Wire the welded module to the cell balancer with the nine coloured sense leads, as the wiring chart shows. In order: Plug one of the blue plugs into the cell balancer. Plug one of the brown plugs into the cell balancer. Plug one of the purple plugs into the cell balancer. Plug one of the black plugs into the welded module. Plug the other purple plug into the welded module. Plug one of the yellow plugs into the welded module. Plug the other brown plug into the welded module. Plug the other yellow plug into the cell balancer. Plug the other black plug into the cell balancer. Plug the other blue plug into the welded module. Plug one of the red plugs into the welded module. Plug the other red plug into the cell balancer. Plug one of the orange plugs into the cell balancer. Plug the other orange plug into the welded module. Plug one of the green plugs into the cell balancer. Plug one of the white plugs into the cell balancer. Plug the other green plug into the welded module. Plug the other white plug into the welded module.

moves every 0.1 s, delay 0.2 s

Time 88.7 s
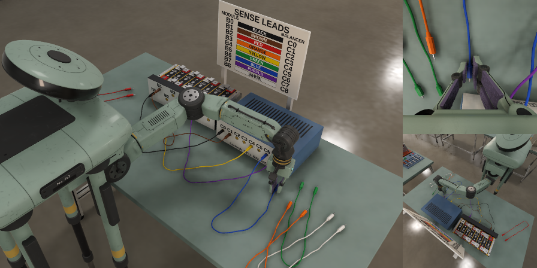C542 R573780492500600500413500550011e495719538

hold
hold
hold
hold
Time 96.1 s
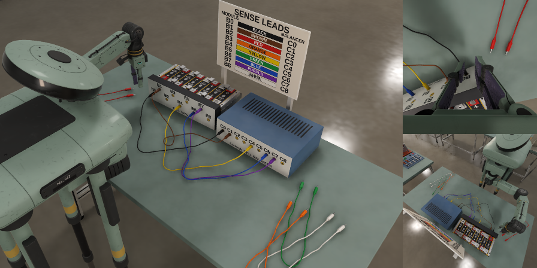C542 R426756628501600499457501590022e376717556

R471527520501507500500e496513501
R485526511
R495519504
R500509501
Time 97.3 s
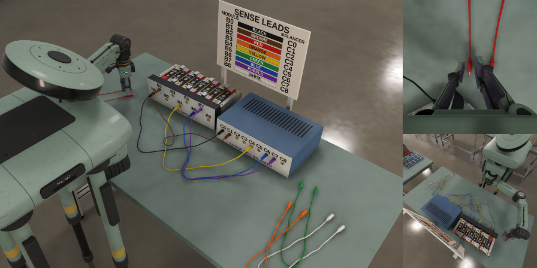C542 R413778636500600499466501594022e373730557

hold
hold
R501503500500500500478
hold
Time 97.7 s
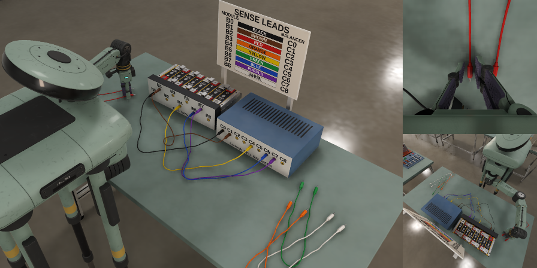C542 R413780636500600500466500594022e373730556

hold
hold
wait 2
R500503501500500500500
hold
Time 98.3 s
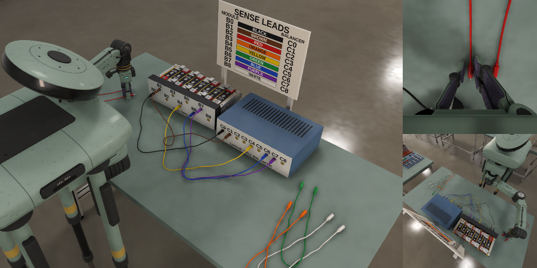C542 R413780636500600500466500594012e372730556

hold
hold
hold
hold
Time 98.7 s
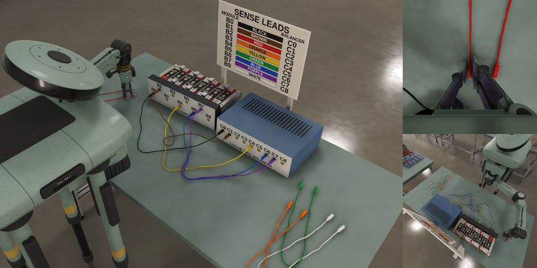C542 R413780636500600500466500594010e373730556

R501487497
R503471492500498500500
R508461479500492500500e494479493
R513462467500487500500e488478487
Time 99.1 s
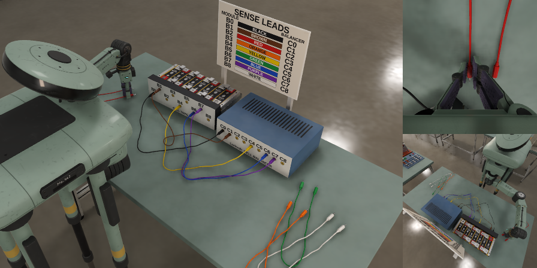C542 R413779636500600500466500594010e372730556

R518468458500485500500e485481484
R522475454499484500500e487477483
R529479457498484499500e495471486
R536479463498484499500e504472493
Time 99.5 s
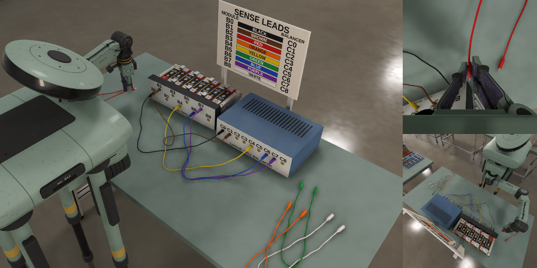C542 R420762621499600502449498586010e366719548

R544480474499484499500e516478505
R550482486499484499500e526485515
R552495494499485500500e531497522
R548511499500487500500e529504522
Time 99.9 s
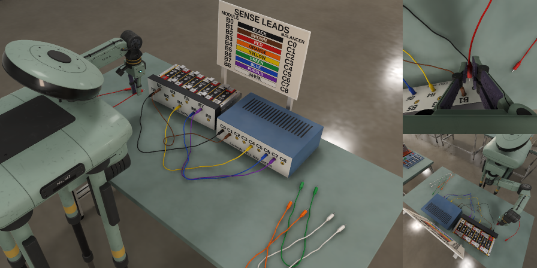C542 R434754608500600501432499573010e369710547

R533529500500491499500e517512516
R516541500e504517509
R505540500
R501528500
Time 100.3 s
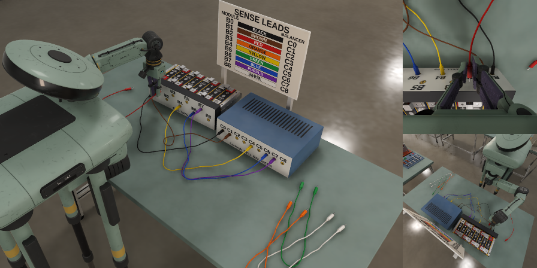C542 R453760607500600500419500559010e380713557

R500513500
R500505500
hold
hold
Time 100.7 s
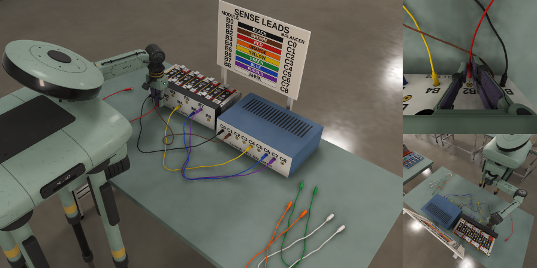C542 R454771607500600500419500559010e379717557

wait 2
R502500503
R505500507
R507500509
R507500509
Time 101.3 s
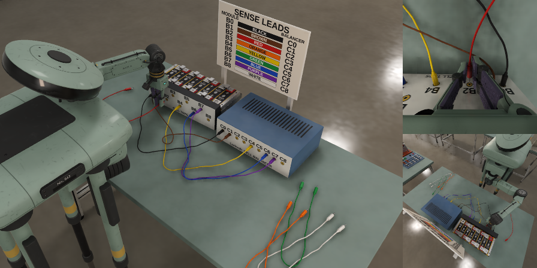C542 R455771608500600500419501559010e380717558

R507500510
R508500510501500500500
R506500508
hold
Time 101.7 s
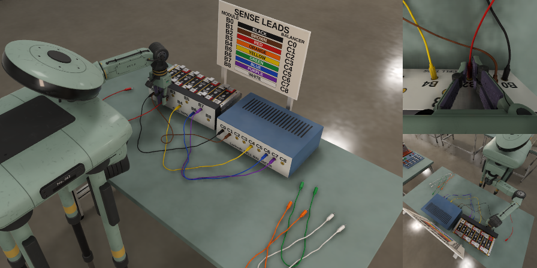C542 R457771611500600499419501559010e383718560

R501500502
R500500500
hold
R500500500
